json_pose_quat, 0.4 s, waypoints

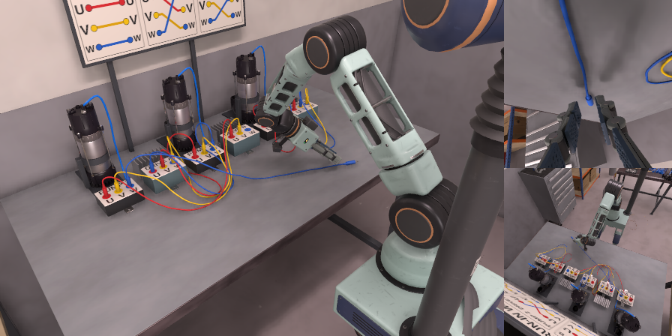R 446 -229 50, -28 -68 -67, 92 -39 1, 25. Base. Camera -204 596 715, 65 -51 -56, -63 -77 -4
{"arm": {"position": [0.446, -0.229, 0.050], "rotation": [0.228, 0.764, 0.503, -0.334], "gripper": 0.025}, "base": [0.000, 0.000, 0.000]}

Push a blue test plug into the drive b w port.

{"arm": {"position": [0.427, -0.276, 0.029], "rotation": [0.223, 0.771, 0.493, -0.338]}}
